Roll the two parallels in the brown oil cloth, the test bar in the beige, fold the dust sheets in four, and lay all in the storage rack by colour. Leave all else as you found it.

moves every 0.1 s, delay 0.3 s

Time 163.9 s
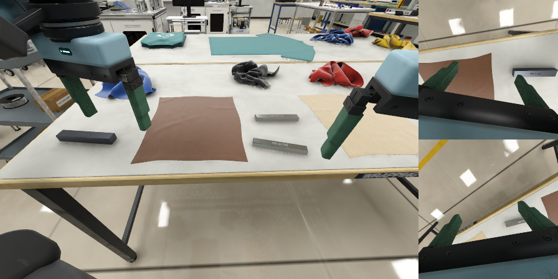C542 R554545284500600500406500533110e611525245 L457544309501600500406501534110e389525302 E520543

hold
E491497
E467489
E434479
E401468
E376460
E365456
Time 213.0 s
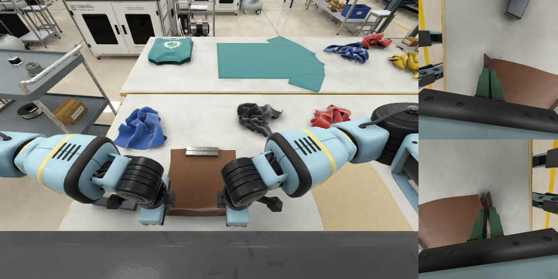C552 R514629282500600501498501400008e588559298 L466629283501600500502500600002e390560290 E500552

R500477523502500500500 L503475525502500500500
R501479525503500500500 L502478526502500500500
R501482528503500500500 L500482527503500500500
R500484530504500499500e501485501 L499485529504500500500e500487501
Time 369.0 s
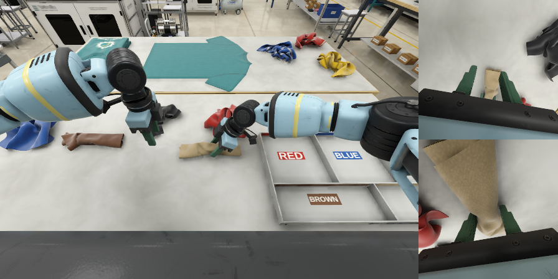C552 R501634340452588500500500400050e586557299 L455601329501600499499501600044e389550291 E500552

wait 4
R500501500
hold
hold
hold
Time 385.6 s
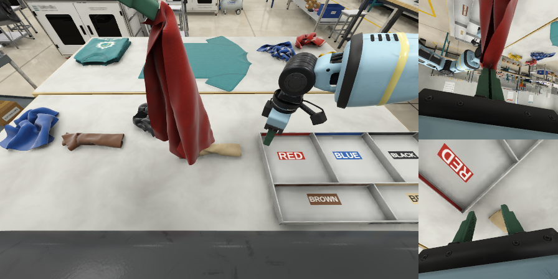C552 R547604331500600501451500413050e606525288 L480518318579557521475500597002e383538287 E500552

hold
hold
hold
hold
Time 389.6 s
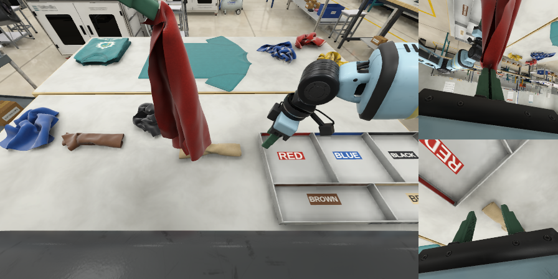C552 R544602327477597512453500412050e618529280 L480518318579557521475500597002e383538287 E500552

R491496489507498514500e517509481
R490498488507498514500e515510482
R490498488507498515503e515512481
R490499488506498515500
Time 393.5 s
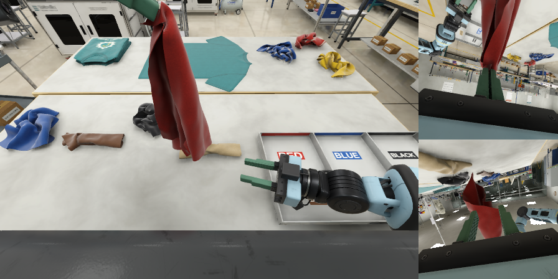C552 R520598300408518534466500406040e637559252 L480518318578559522471502596002e383537287 E500552

L499502502494488506500
L499502503493488506500
L499502503493487506500
L499501502494487506500
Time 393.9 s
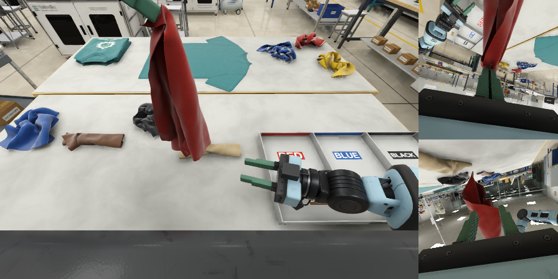C552 R520598300408518534466500406040e637559252 L480519319568567529455507589002e385531287 E500552

L499501502494488506500
L498502502493488506500
L498502502493487506500
L499501502494487506500
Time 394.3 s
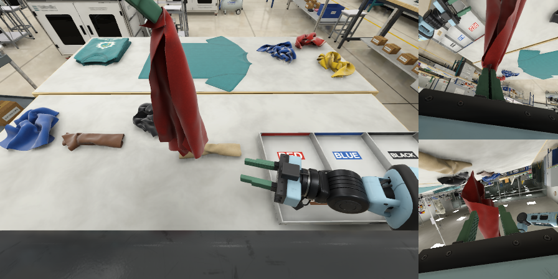C552 R520598300408518534466500406040e637559252 L479520320556576534438511578002e389524288 E500552

L499501502494488506500
L499501501493488506500
L499501501493487506500
L499501501494487506500
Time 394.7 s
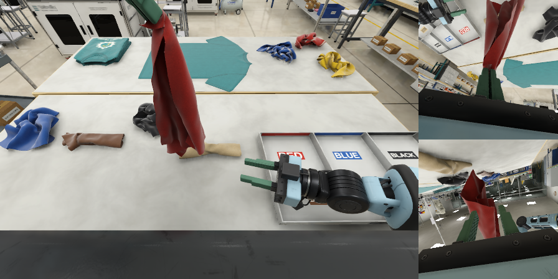C552 R520598300408518534466500406040e637559252 L479520321542584535424512564002e393518290 E500552

L499501501494488505500e512486500
L499501501493488505500
L499501500493488506500e512482497
L500499500494488506500e511476493
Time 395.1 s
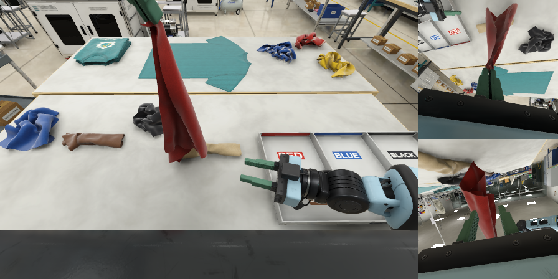C552 R520597300408518534466500406040e637559252 L478521321528590533412510547002e399512290 E500552

L499500501494487506500e511478493
L498501501493487506500e512481494
L499500500494489505500e513481494
L499500500495491504500e509485494
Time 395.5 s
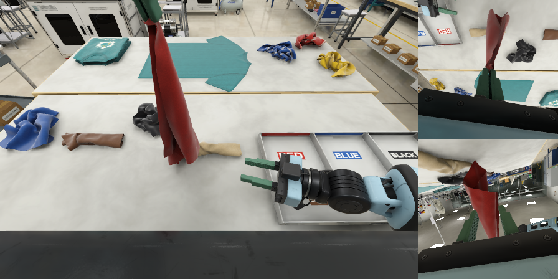C552 R520597300408518534466500406040e637559252 L478521321514595527404506529002e404503288 E500552

L499500500497494503500
L499500500
L500501500500499500500
L500500500
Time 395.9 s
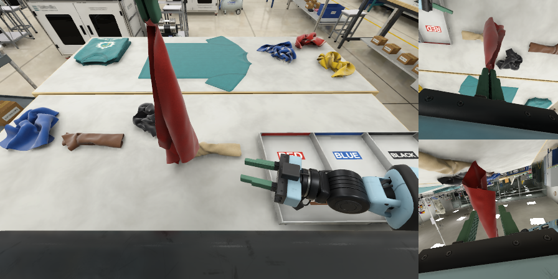C552 R520597300408517534466500406040e637559252 L477521321504598521401501515002e408498286 E500552

hold
hold
hold
hold
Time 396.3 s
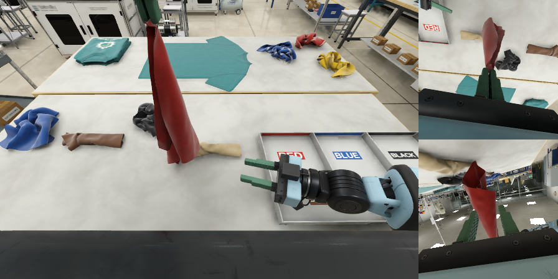C552 R520597300408518534466500406040e637559252 L477521321504598521401501514002e408498286 E500552

hold
hold
hold
hold
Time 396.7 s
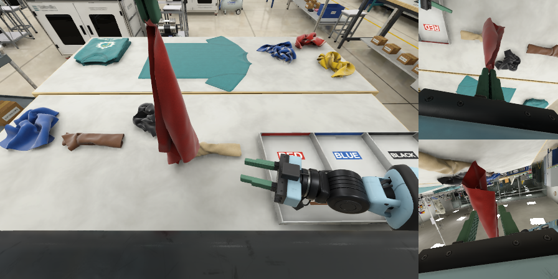C552 R520597300408518534466500406040e637559252 L477521321504598521401501514002e408498286 E500552

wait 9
R499500505500498499504
R499501511499495498514
R499503517499493496500
R498504521499491495500e485469533
R497505524499490495509e479467537
R496506527498489494500e472465540 Le500497498
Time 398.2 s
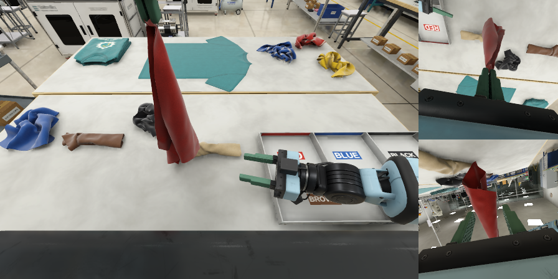C552 R520598304406521528472501404054e634552260 L477521321504598522401501514002e408498286 E500552

R493506529498488493506e467471539
R489506530499487493500e465479536 L500499500500500500500
R484508530500487493505e462490535
R479508530500487493500e460497533
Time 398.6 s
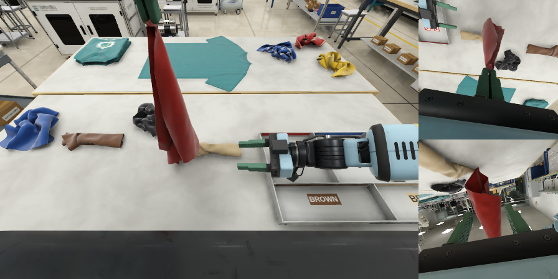C552 R518600316405529511488501401069e623538276 L477521321504598522401501514002e408497285 E500552

R477507527500488494500e462503528
R481505519500491496500e472506519
R488503511500495497500e483506511
R495502504
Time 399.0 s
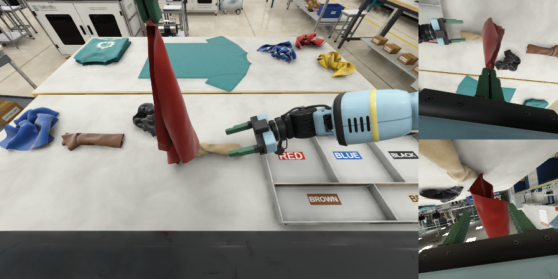C552 R510603328408538492508500400074e606536290 L477521321504598521401501514002e408497285 E500552

R499500501501500500505
hold
R500500501500500500500
R500499501500500500497
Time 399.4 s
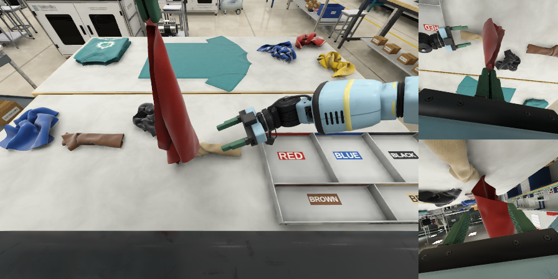C552 R507604331409541488513500401075e602537293 L477521321504598521401501514002e408497285 E500552

hold
hold
R500500500 L500499500500502500500
L499499502500505500500
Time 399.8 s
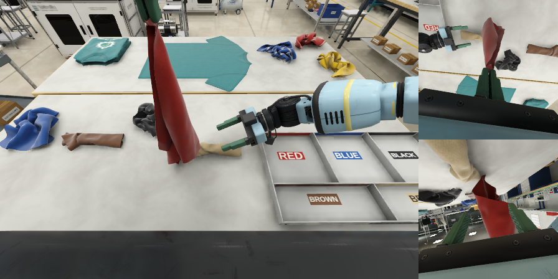C552 R507604331409541488513501401076e602537293 L477521321504598521401501514002e408497285 E500552

L499498503500509500500
L500497504500512500500
L500496504500513500500
L499496504500513500500
L499496503500514500500
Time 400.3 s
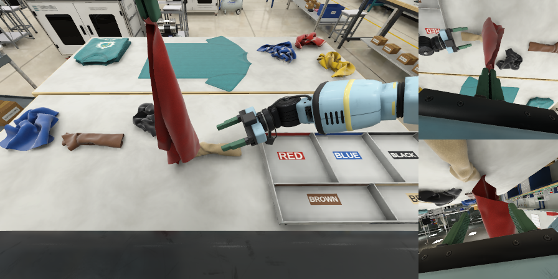C552 R507604331409541488513501401076e602537293 L477520322506598521403501524002e408498286 E500552

L499496503500514500500
L499496503500514501500
L499496503500514501500e500500500
L499497503500513500500e498497497
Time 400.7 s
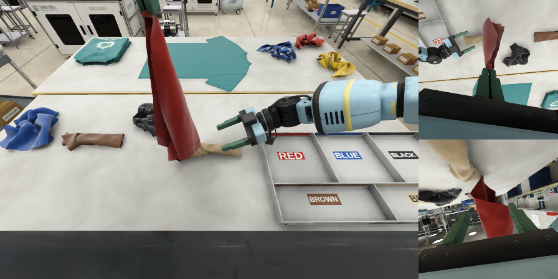C552 R507604331409541488513501401076e602537293 L477519324510598519410501544002e408500287 E500552

L498497504500513500500e498494495
L498496504500514500500e500497498
L499495504500514500500e501501501
L499496503500513500500e502501502
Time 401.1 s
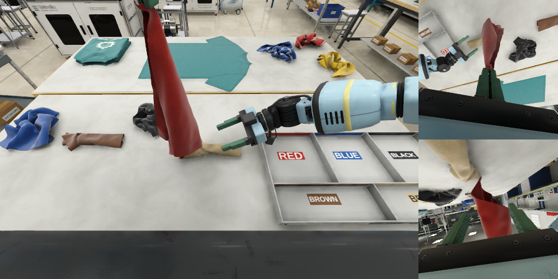C552 R507604331409541488513501401076e602537293 L476517325513598516421501561002e407499286 E500552

L499496503500513500500
L499496503500514500500
L499497503500514500500
L499497503500513500500e502498499
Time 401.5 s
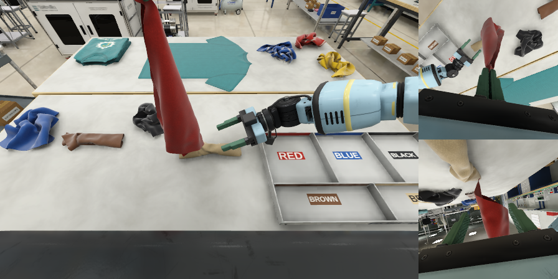C552 R507604331409541488513501401076e602537293 L476515327516598513435501576002e408499287 E500552

L498497503500513500500e501493496
L498496503501514500500
L499495502501514500500
L499497503500513500500
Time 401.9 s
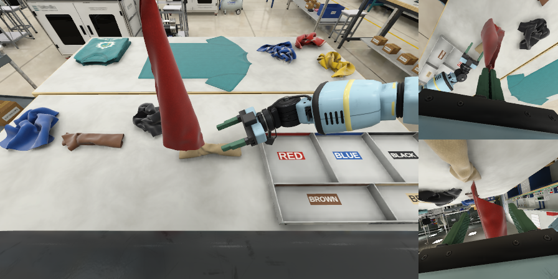C552 R506604331409541488513501401076e602537293 L475514328519598509452501588002e409499287 E500552

L499496504500513500500
L498496504500514501500e505497499
L498496503500513501500e505492496
L499496502500510500500e504494497
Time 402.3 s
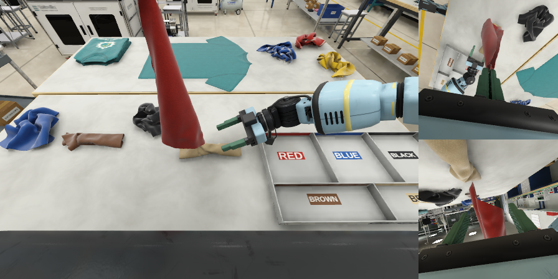C552 R507604331409541488513501401076e602537293 L475512329521598506471500596002e411499288 E500552

L500498501500507500500
hold
hold
hold
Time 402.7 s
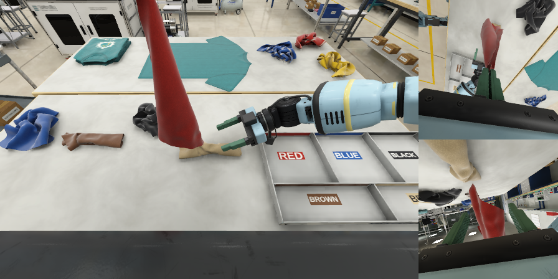C552 R507604331409541488513501401076e602537293 L474511331521598502488500599002e412497287 E500552

hold
hold
hold
hold
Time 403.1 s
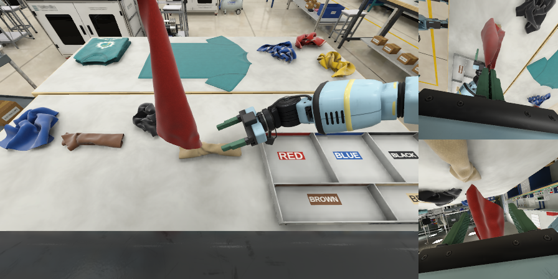C552 R507604331409541488513501401076e602537293 L474511331520598502490500599002e413497287 E500552

hold
hold
hold
hold
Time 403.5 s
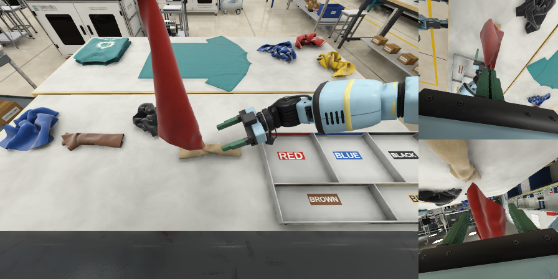C552 R507604331409541488513501401076e602537293 L474511331520598502489500599002e413497287 E500552

hold
hold
hold
hold
